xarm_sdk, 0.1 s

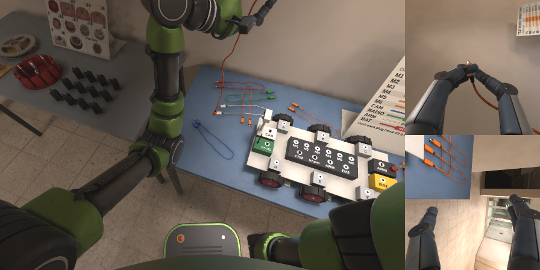R 95 -686 992, 3 -93 -37, 1 -37 93, 126, tips 0 -75 146, 12 74 147, -12 74 147. L 554 -164 1445, 41 -90 16, -2 -19 -98, 0, tips 0 10 144, 12 1 143, -12 -13 146. Base. Head -1 60. Camera 100 -4 1647, 50 -1 -87, -3 -100 0
right.set_servo_cartesian([94.6, -686.4, 991.6, 111.9, 0.2, 1.8])
right.set_gripper_position(850)
right.move_thumb(0.0, -75.0, 145.5)
right.move_index(11.5, 73.7, 146.7)
right.move_middle(-11.5, 73.7, 146.7)
left.set_servo_cartesian([554.1, -164.2, 1444.7, -80.5, -5.7, -156.6])
left.set_gripper_position(0)
left.move_thumb(0.0, 9.7, 144.3)
left.move_index(11.5, 1.3, 143.2)
left.move_middle(-11.5, -13.4, 146.4)
base.move(0.0, 0.0, 0.0)
head.move(-1.5, 60.0)

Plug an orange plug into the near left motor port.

right.set_servo_cartesian([94.6, -686.3, 991.7, 111.9, 0.2, 1.8])
right.move_thumb(0.0, -74.8, 145.6)
right.move_index(11.5, 73.6, 146.8)
right.move_middle(-11.5, 73.6, 146.8)
left.set_servo_cartesian([554.6, -163.6, 1445.4, -80.2, -5.9, -156.7])
left.move_thumb(0.0, 2.7, 141.8)
left.move_index(11.5, 1.8, 142.9)
left.move_middle(-11.5, 0.3, 140.7)
base.move(-0.1, -0.1, 0.0)
